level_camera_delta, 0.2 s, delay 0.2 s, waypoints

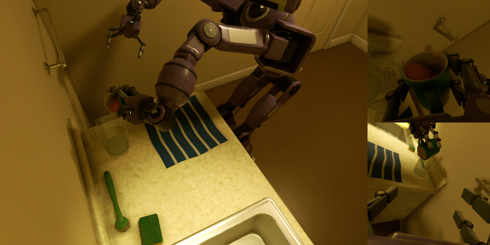R -269 729 964, -16 35 -92, -92 -39 1, 128. L -248 722 665, -73 32 60, 6 -85 53, 76. Camera 932, 0 79 61, 100 0 0

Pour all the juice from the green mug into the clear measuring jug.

R500500500501500501501 L500499500511500494490
